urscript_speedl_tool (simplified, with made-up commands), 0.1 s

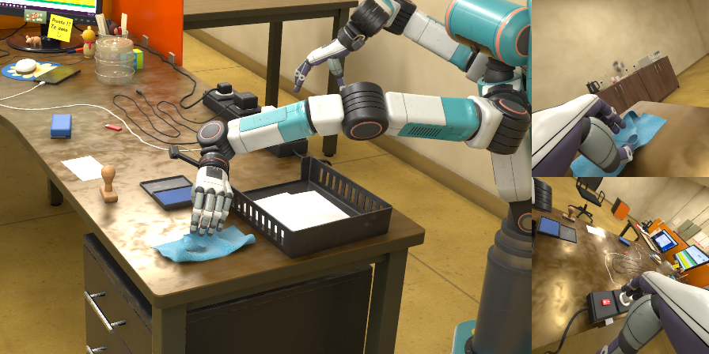R 168 687 2068, 0 100 0, -96 0 26, 93, tips 15 -10 122, 21 103 119, 4 105 123, -13 105 119, -28 101 98. L -96 826 1580, -18 85 -49, -18 46 87, 27, tips 15 -26 122, 21 -69 123, 4 -69 123, -13 -69 119, -28 -72 108. Camera 858, 2 41 91, 100 -5 0

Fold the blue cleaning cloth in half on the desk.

right: speedl(in_tool([0.000, 0.000, 0.000, 0.00, 0.00, 0.00]), a=5)
right: rq_move(0)
right: set_thumb([0.000, 0.000, 0.000])
right: set_index([0.000, 0.000, 0.000])
right: set_middle([0.000, 0.000, 0.000])
right: set_ring([0.000, 0.000, 0.000])
right: set_little([0.000, 0.000, 0.000])
left: speedl(in_tool([0.010, -0.025, 0.016, 0.02, 0.11, 0.05]), a=5)
left: rq_move(134)
left: set_thumb([0.000, 0.034, 0.000])
left: set_index([0.000, -0.037, 0.000])
left: set_middle([0.000, -0.035, 0.000])
left: set_ring([0.000, -0.027, 0.000])
left: set_little([0.002, -0.033, 0.000])
